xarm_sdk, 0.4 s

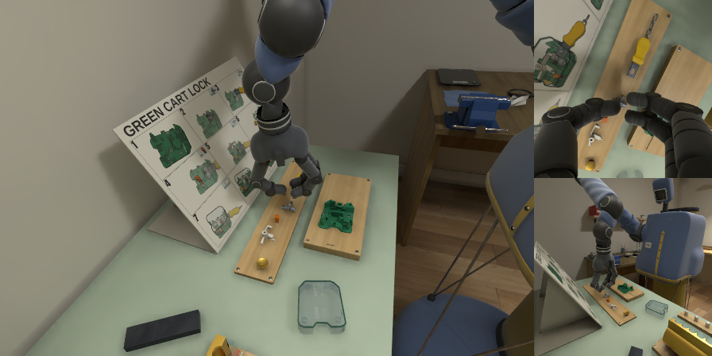R 617 77 54, -8 -13 -99, -95 -29 11, 6, tips 0 -15 158, 15 14 160, -15 14 160. Camera 487 543 475, 28 -74 -62, -95 -30 -8
arm.set_servo_cartesian([616.8, 76.7, 54.4, 173.6, -6.1, -72.6])
arm.set_gripper_position(36)
arm.move_thumb(0.0, -15.3, 158.3)
arm.move_index(15.2, 13.7, 160.1)
arm.move_middle(-15.2, 13.7, 160.1)

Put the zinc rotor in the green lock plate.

arm.set_servo_cartesian([616.9, 76.9, 51.1, 173.5, -6.0, -72.6])
arm.set_gripper_position(37)
arm.move_thumb(0.0, -15.4, 158.3)
arm.move_index(15.2, 13.4, 160.3)
arm.move_middle(-15.2, 13.4, 160.3)
